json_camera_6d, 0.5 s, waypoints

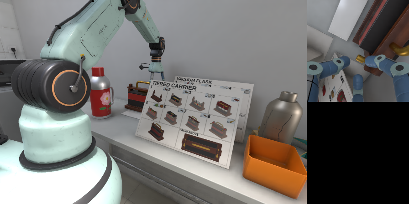R 12 -100 883, -4 95 32, 51 -26 82, 30, tips 0 -23 146, 20 11 147, -20 12 146. Base. Camera 1238, 3 -95 -32
{"arm": {"position": [0.012, -0.100, 0.883], "rotation": [-0.862, -0.191, 0.471, 0.507, -0.258, 0.823], "gripper": 0.030, "thumb": [0.000, -0.023, 0.146], "index": [0.020, 0.011, 0.147], "middle": [-0.020, 0.012, 0.146]}, "base": [0.000, 0.000, 0.000]}

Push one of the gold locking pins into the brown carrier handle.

{"arm": {"position": [0.011, -0.087, 0.888], "rotation": [-0.862, -0.186, 0.472, 0.507, -0.259, 0.822], "gripper": 0.030, "thumb": [0.000, -0.023, 0.146], "index": [0.020, 0.011, 0.147], "middle": [-0.020, 0.011, 0.146]}, "base": [0.000, 0.000, 0.000]}
